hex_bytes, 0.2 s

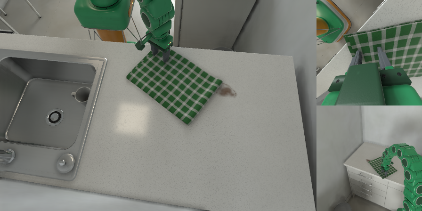R -19 637 470, 2 100 -1, 77 -2 -64, 49. Camera 1564, -4 93 35, 100 5 0

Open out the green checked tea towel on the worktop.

7346748008027FA64779D
